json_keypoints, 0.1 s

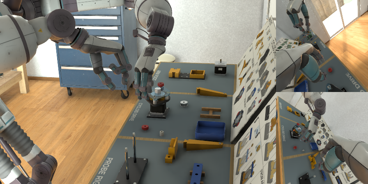R 618 -333 253, 32 -7 -95, 73 65 20, 10, tips 21 36 153, 24 79 155, 9 55 93. L 660 -123 140, 0 0 -100, 14 99 0, 42, tips 21 -27 153, 33 -89 155, 9 -89 155. Base. Camera 950 -1467 691, -22 90 -37, 98 22 -4
{"right": {"points": [580.1, -324.9, 367.0, 607.0, -343.4, 250.5, 629.3, -323.5, 256.5], "thumb": [21.3, 36.2, 153.2], "index": [23.6, 79.4, 154.7], "middle": [8.6, 54.6, 93.3]}, "left": {"points": [660.1, -122.8, 259.5, 664.8, -92.6, 139.4, 656.2, -154.0, 139.6], "thumb": [20.8, -26.8, 153.3], "index": [33.2, -89.2, 155.0], "middle": [8.7, -89.2, 154.6]}, "base": [0.0, 0.0, 0.000]}

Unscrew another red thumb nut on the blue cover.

{"right": {"points": [580.2, -324.5, 367.8, 607.0, -343.0, 251.3, 629.3, -323.1, 257.2], "thumb": [21.5, 36.2, 153.5], "index": [23.6, 79.8, 154.8], "middle": [8.6, 54.6, 93.0]}, "left": {"points": [663.8, -96.9, 267.5, 678.6, -68.9, 147.7, 650.0, -124.0, 147.4], "thumb": [20.9, -26.6, 153.3], "index": [33.2, -89.3, 155.0]}}
